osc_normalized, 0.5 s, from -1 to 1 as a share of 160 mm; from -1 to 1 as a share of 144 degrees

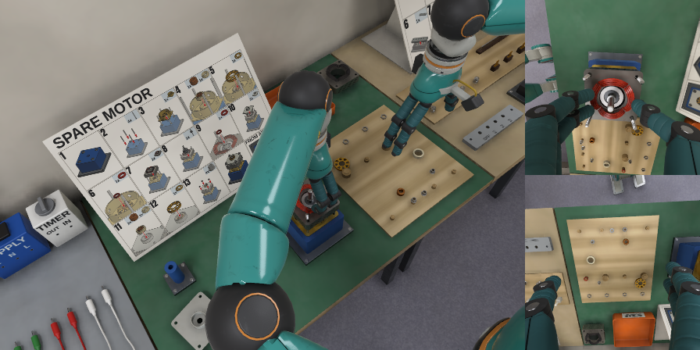R 433 -267 174, 1 0 -100, 24 97 0, 126, tips 0 -75 145, 12 74 147, -12 74 147. L 524 -48 133, -3 2 -100, 97 -25 -3, 46, tips 0 33 145, 12 -30 147, -12 -31 147. Base. Camera 277 262 778, 44 -36 -82, -75 -65 -11

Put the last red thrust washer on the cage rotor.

[0.000, 0.000, 0.000, 0.000, 0.000, 0.000, -1.00, 0.000, 0.000, 0.000, 0.000, 0.000, 0.000, 0.000, 0.000, 0.000, 0.001, 0.000, 0.218, 0.000, 0.000, 0.000, 0.26, 0.000, 0.000, 0.000, 0.000, 0.000, 0.000, 0.000, 0.000, 0.000, 0.000, 0.000, 0.000]
